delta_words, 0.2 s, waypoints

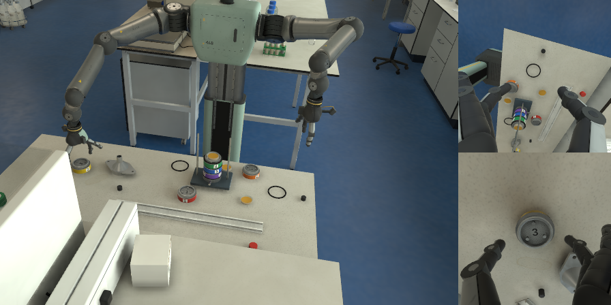R -604 1095 1440, -2 100 1, 56 0 83, 101, tips 0 -60 145, 23 102 129, 0 59 147, -23 102 129. L 374 848 1342, -1 100 1, 2 1 -100, 79, tips 0 49 145, 23 -102 129, 0 -48 147, -23 -100 131. Base. Camera 1162, 4 58 81, 100 -7 0

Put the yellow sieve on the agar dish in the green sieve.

R left 1 down 22 away 1 tipaway 0 open 1t500500500i500500500m500500500r500500500 L right 0 tipaway 0 open 1t500500500i500500500m500499500r500497497 B500500500
